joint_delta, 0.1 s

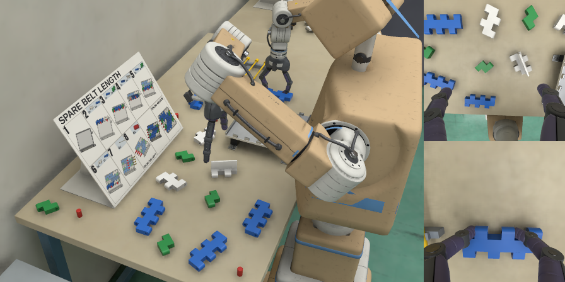R joints 110 76 -127 92 -71 3 -69, 308 -550 877, 0 0 -100, -99 11 0, 52, tips 0 -34 146, 0 34 146. L joints 122 -2 -102 93 -75 30 -84, 345 39 1051, 0 0 -100, 0 -100 0, 126, tips 0 75 146, 0 -74 147. Torso joints 522. Base. Camera 20 990 1830, 26 -75 -61, -94 -33 0

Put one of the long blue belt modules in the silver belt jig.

R505502502502492500500486t500507499i500490499 B500500500
